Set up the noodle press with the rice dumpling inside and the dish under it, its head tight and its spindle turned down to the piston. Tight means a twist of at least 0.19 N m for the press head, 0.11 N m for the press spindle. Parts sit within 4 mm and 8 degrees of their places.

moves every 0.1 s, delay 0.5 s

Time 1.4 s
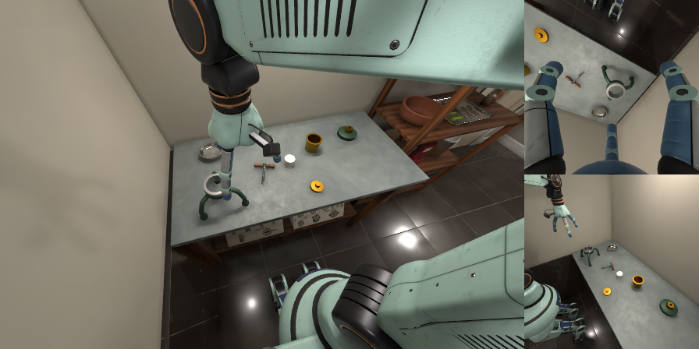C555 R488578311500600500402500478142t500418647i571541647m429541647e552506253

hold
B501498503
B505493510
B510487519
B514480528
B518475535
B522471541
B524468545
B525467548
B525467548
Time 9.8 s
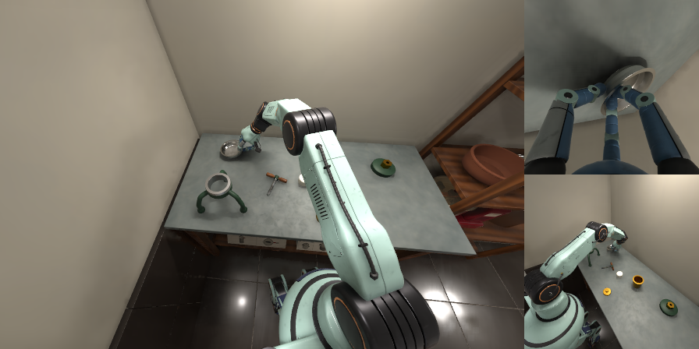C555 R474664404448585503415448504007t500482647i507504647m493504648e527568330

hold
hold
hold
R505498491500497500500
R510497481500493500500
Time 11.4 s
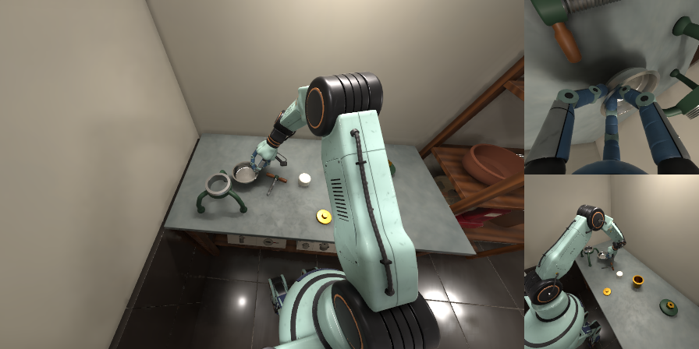C555 R492662366453585478423448463003t500485646i506503646m494503646e534546320

hold
R499500500
hold
hold
R500500501
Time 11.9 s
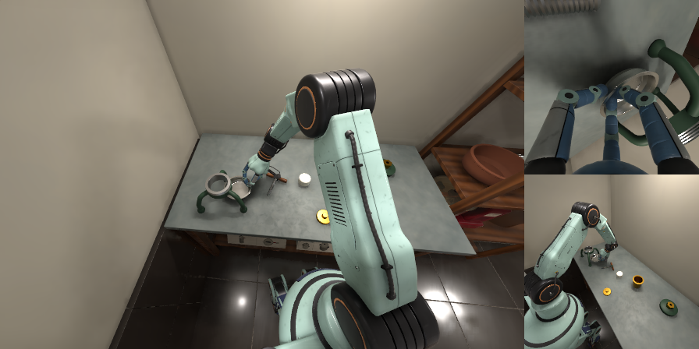C555 R482667353455585473427447457003t500485646i506503646m494503646e528546318

hold
R500500500
hold
hold
R495500497
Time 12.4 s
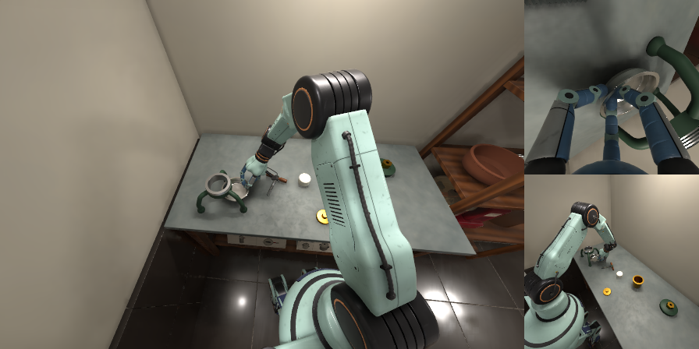C555 R481667353454585473427447457003t500485646i506503646m494503646e527546318

R489500493
R484499489
R481499488
R480500488
R482502489
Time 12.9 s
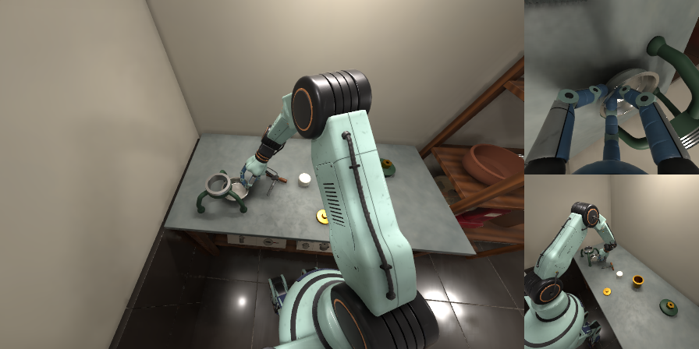C555 R481667353454585473427447457003t500485646i506503646m494503646e527546318

R485504491
R489506493
R494505496
hold
hold
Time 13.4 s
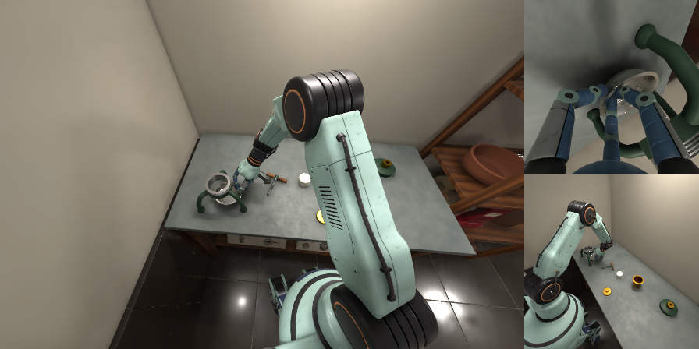C555 R472667347455585473427447457003t500485646i506503646m494503646e522545315

hold
R500501500
hold
hold
hold
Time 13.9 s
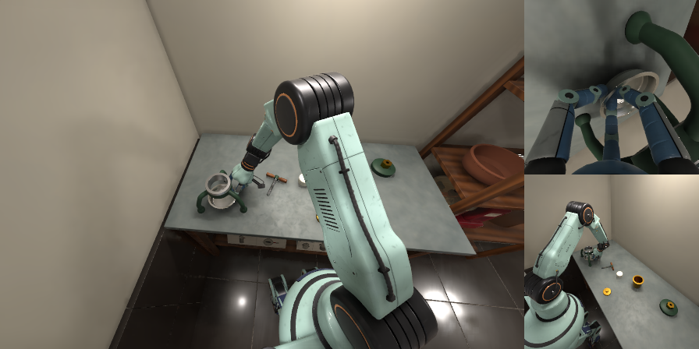C555 R468669345454585473427447457003t500485646i506503646m494503646e520546315

R501501499
hold
R501500499
Rt500504498i493496496m508496496
Rt500505498i492496495m508495495
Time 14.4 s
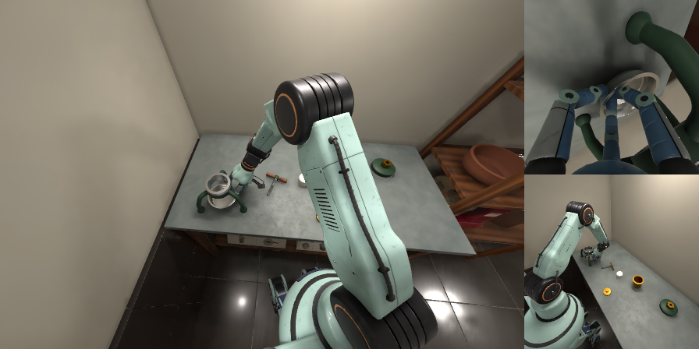C555 R468669345454585473427447457003t500485646i506503646m494503646e520546315

hold
Ri492496496m508496495
Rt500501499i498500498m503499497
Rt500495500i507505500m493505500
Rt500491501i514509501m486509501
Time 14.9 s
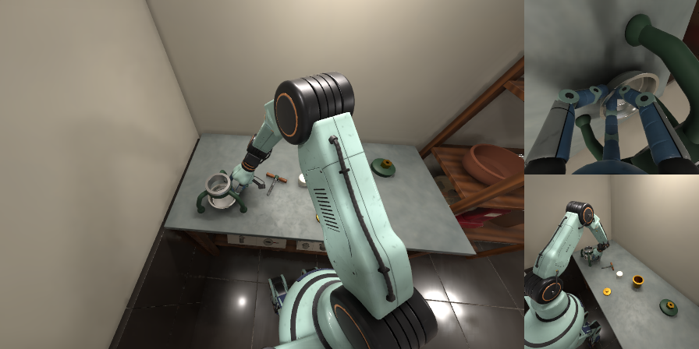C555 R468669344454585473427447457002t500486645i506503646m494503646e520546315

Rt500491501i514508501m486508501
hold
Ri505502501
hold
R500499500
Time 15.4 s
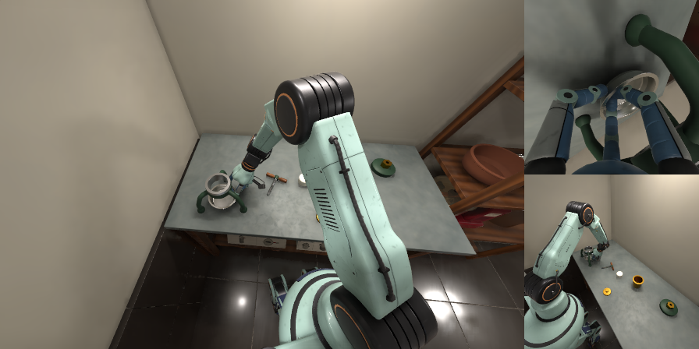C555 R468669344454585473427447457014t500481646i511507645m488507646e520546315

R501494500
R504489502
R513483508
R521481513
R523484514
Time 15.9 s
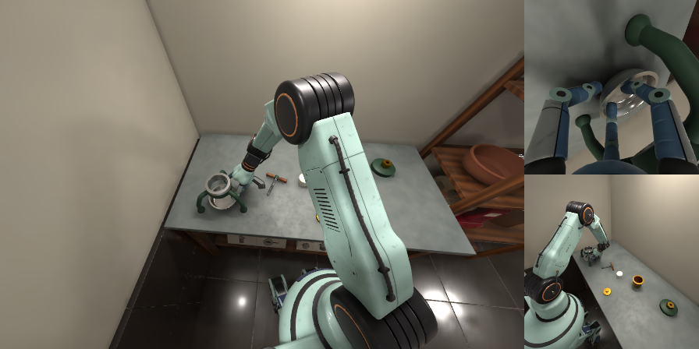C555 R468669344454585473427447457032t500476646i521512647m479512646e520546315

R520489512
R512494508
R505497503
R500499500
R499499500
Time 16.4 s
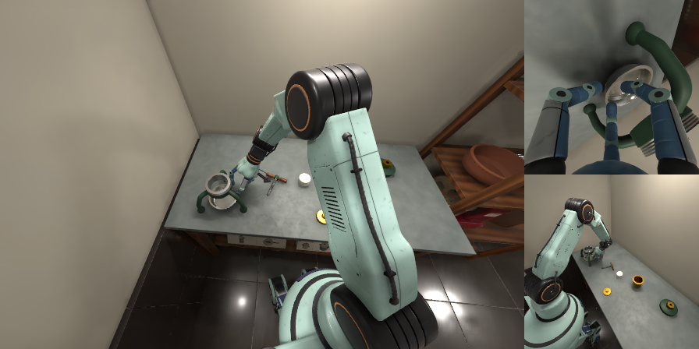C555 R476661349454585474427447457032t500476646i521512647m479512646e525541314

hold
hold
hold
R503493500t500488500i511507500m489506500
R508486502501500499500t500476500i521513500m479512500
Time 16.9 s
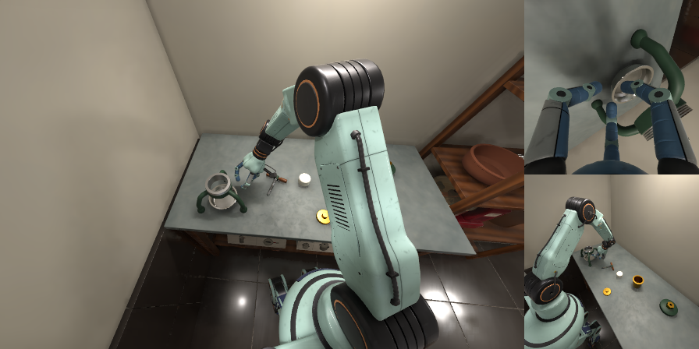C555 R479659351454585473427447457032t500476646i521512647m479512646e527541314

R523481506502500497500t500467500i529517500m471517500
R538481509503500495500
R546485510503500494500
R548491509503500493500
R549495509503500493500
R550498510504499493500
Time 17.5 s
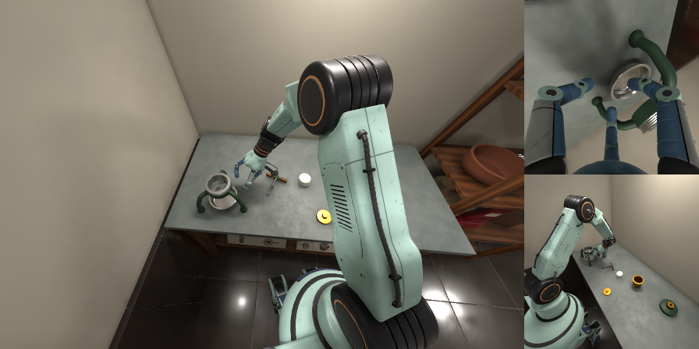C555 R484654352456586475426449457077t500452647i539523648m460523647e530537311

R551499511504499493500
R552499511504500492500
R551497511504500492500
R551495512504500492500
R553496512504500492500
